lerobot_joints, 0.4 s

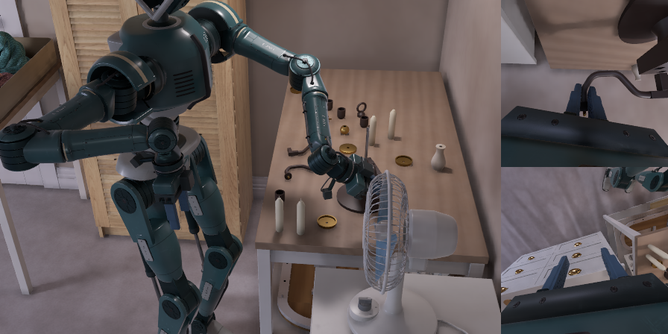R joints 77 95 -73 131 -89 88 -161, 316 -376 1071, 8 2 -100, -29 96 -1, 60. L joints 78 -1 -110 56 35 -84 96, 646 85 957, 65 52 -56, -47 85 25, 13. Torso joints 484. Base. Camera 1048 -1286 1940, -43 72 -54, 87 49 -3
{"right_j1.pos": 77.0, "right_j2.pos": 95.0, "right_j3.pos": -73.3, "right_j4.pos": 130.5, "right_j5.pos": -88.6, "right_j6.pos": 87.5, "right_j7.pos": -161.1, "right_grip.pos": 55, "left_j1.pos": 78.4, "left_j2.pos": -1.3, "left_j3.pos": -110.1, "left_j4.pos": 55.7, "left_j5.pos": 35.4, "left_j6.pos": -83.6, "left_j7.pos": 95.5, "left_grip.pos": 12, "t1.pos": 483.6, "forward.pos": 0.0, "left.pos": 0.0, "turn_left.pos": 0.0}

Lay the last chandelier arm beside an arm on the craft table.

{"right_j1.pos": 77.0, "right_j2.pos": 95.0, "right_j3.pos": -73.3, "right_j4.pos": 130.6, "right_j5.pos": -88.6, "right_j6.pos": 87.5, "right_j7.pos": -161.1, "right_grip.pos": 55, "left_j1.pos": 79.1, "left_j2.pos": -1.0, "left_j3.pos": -109.7, "left_j4.pos": 56.6, "left_j5.pos": 35.7, "left_j6.pos": -84.5, "left_j7.pos": 95.0, "left_grip.pos": 8, "t1.pos": 483.6, "forward.pos": -0.1, "left.pos": 0.1, "turn_left.pos": 0.0}
